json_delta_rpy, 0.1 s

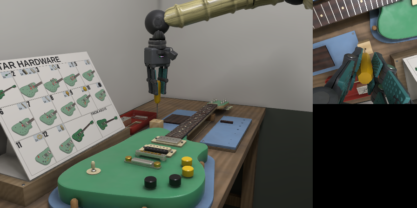R 819 -446 170, 0 0 -100, 65 76 0, 20. Base. Camera 469 568 379, 32 -92 -24, -94 -33 0

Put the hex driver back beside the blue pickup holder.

{"arm": {"position": {"x": 0.1, "y": -0.3, "z": -3.3}, "grip": 0.00}}
